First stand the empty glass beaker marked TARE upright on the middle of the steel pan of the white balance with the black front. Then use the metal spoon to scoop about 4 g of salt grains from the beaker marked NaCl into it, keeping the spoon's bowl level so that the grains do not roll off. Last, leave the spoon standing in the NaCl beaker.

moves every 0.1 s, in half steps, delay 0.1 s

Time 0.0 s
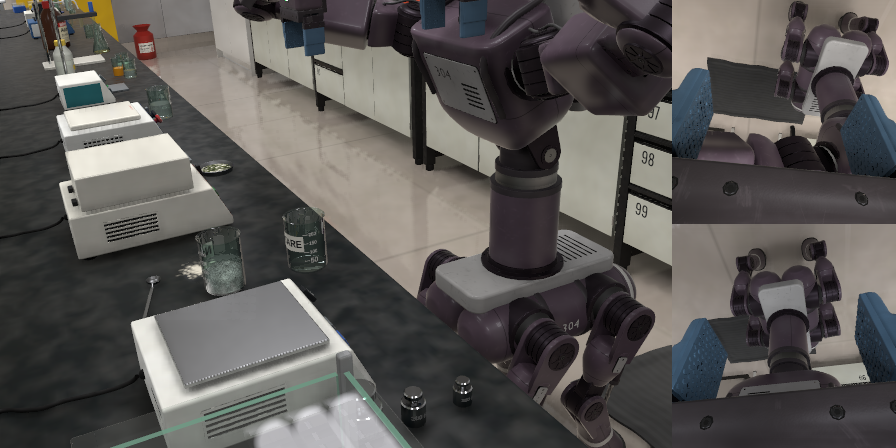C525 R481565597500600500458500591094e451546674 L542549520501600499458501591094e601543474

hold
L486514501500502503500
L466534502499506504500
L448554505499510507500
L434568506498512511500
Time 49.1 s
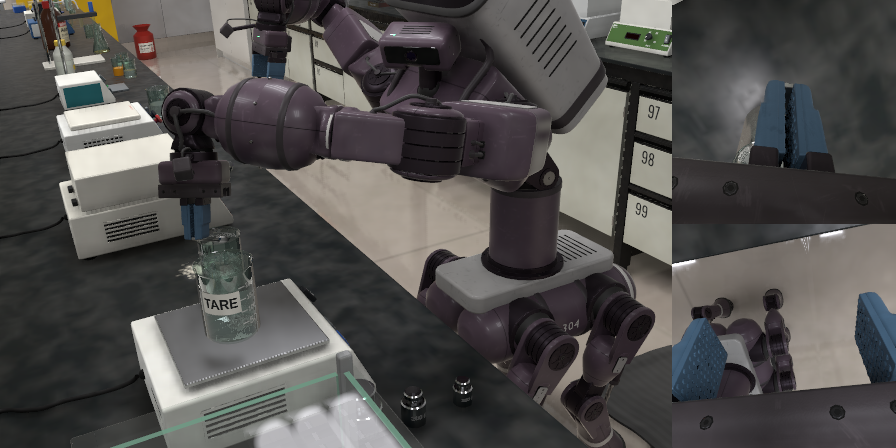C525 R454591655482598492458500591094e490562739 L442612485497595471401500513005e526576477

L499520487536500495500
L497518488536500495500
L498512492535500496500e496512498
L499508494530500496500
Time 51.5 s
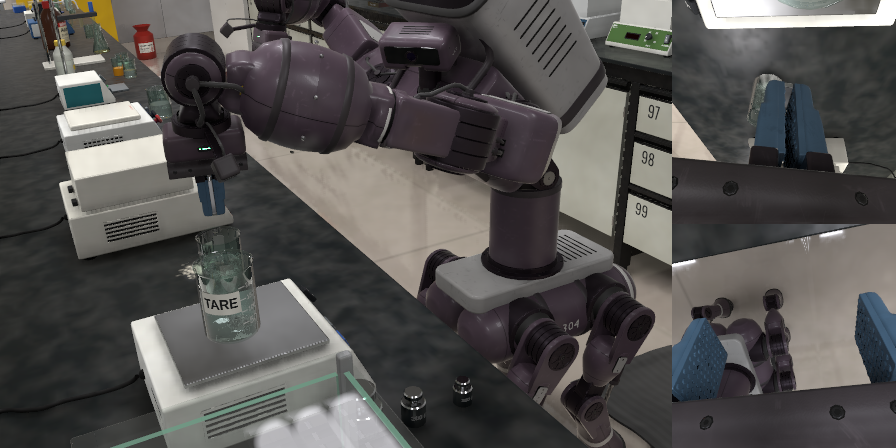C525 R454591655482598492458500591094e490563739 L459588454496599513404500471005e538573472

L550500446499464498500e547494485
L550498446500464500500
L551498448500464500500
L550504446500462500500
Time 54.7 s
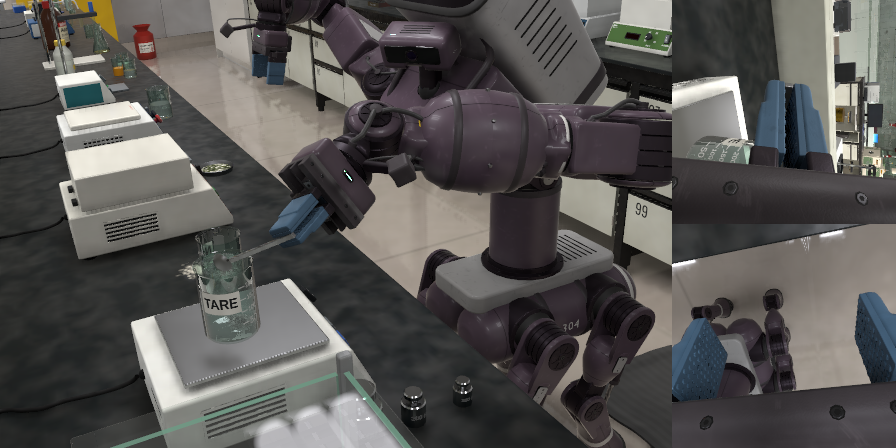C525 R454591655482598492458500591094e490562739 L482582420442528424445417511005e593579466

L495492503475514505500e514510501
L495494503481510504500
L498494504487506505500
hold
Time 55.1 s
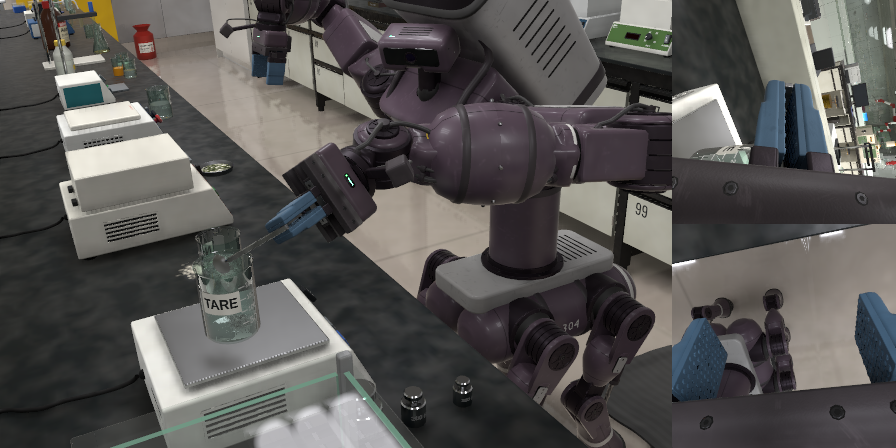C525 R454591655482598492458500591094e490563739 L481581420436516425449418526005e595580466

hold
L499500498499500498500
hold
hold
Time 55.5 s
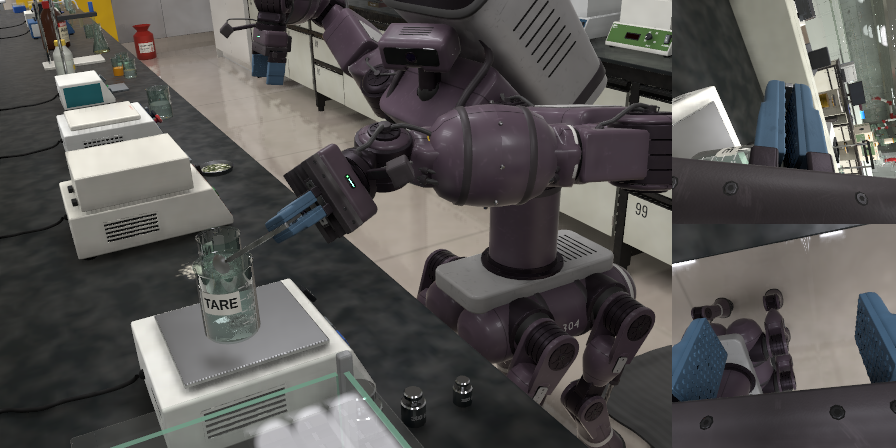C525 R454591655482598492458499591094e490563739 L481580420435515425449419528005e596580466

hold
hold
hold
hold
hold
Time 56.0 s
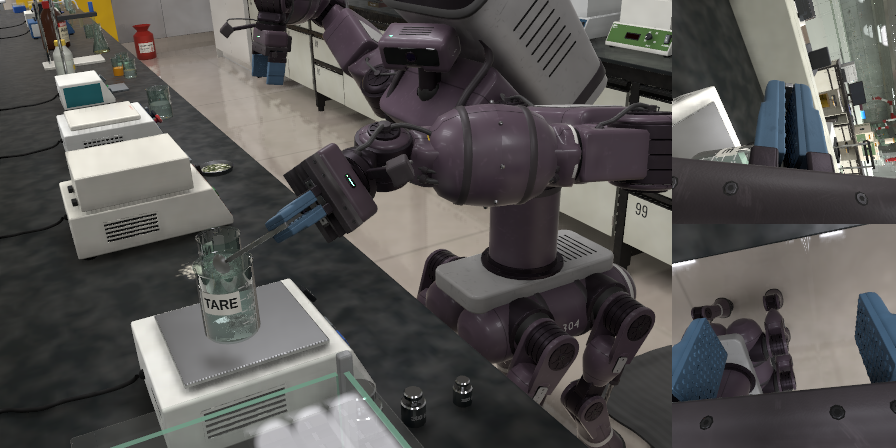C525 R454591655482598492458499591094e490563739 L481580420435515425449419528005e596580466

hold
L502496499507494496500
L502490499515488489500
L500486500520484486500
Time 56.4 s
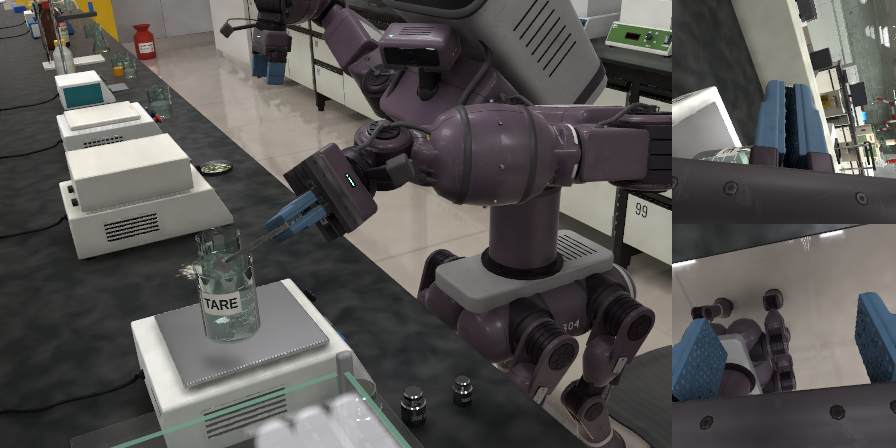C525 R454591655482598492458499591094e490563739 L481580420438519424447419524005e594580466

L501486502522480483500
L501486502526478481500
L501484502526478481500
L502484503526478481500
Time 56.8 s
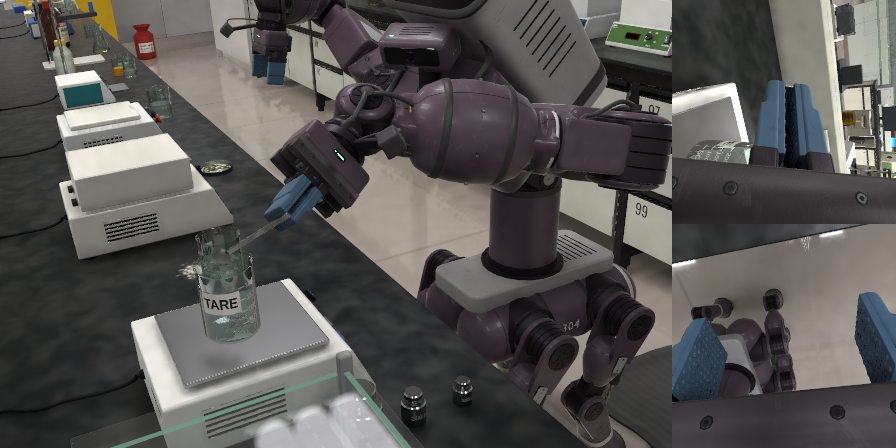C525 R454591655482598492458499591094e490563739 L481577420453539421435424501005e585578464

L502486503524480482500
L500484507524480482500e444480502
L495484515522482478500e443476505
L477486544515494473500
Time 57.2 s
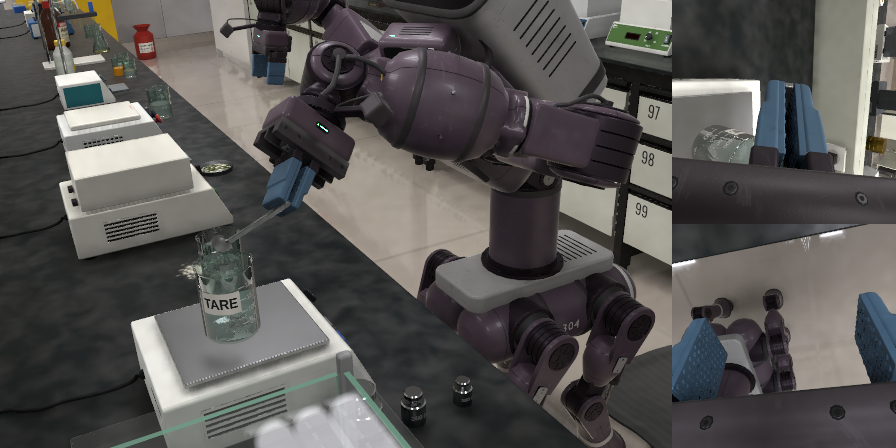C525 R454591655482598492458499591094e490563739 L482574421470557424427435480005e576576464

L456492572508506470500
L444494588504514467500
L443494593502518467500e425478518
L446500594501518469500e429478518
